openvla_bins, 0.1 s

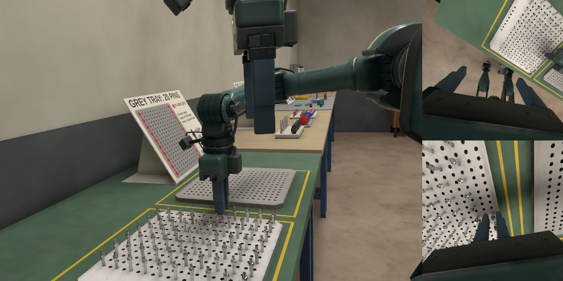R 23 140 711, 7 98 20, 36 -21 91, 15. L 56 -30 395, 7 98 19, 3 -20 98, 110. Base. Camera 319, -7 -98 -19

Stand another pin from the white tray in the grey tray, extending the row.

128 129 128 128 128 128 36 128 128 128 128 128 128 255 128 128 128
